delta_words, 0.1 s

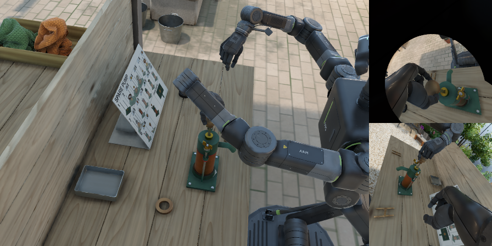R 246 898 1235, -5 100 -7, -66 -9 -75, 10, tips 15 29 124, 15 64 126, 7 44 74, -9 40 66, -21 39 59. L 152 925 938, 0 100 1, -92 0 -40, 22, tips 18 -22 124, 16 -73 126, 6 -45 62, -10 -43 56, -22 -42 51. Base. Camera 2000, 4 71 70, 100 -6 0

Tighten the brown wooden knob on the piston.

R left 1 near 2 tipaway 0 open 1t500500500i499500500m500500500r500500500l500500500 L left 1 near 2 tipaway 0 close 15t500477493i502525492m500500500r500500500l501501500 B500500500
